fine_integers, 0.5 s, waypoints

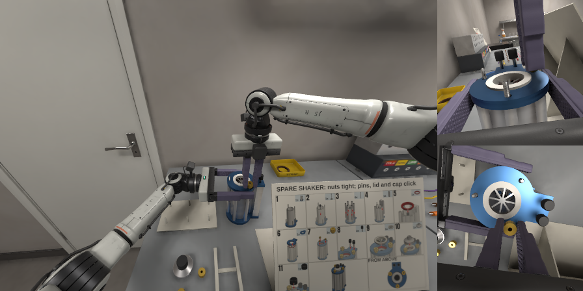R 516 -120 198, 1 0 -100, 4 -100 0, 20. L 552 -122 164, -4 -100 0, -100 4 0, 100. Base. Camera 160 -4 536, 87 -4 -48, -4 -100 0
51629,-11971,19822,-31390,-614,-96,2033,55205,-12217,16399,11823,-12307,11788,10047,0,0,0

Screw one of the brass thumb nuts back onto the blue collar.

51623,-11989,19815,-28735,12718,-104,1012,55231,-12204,16325,11831,-12301,11785,9054,-7,1,-5
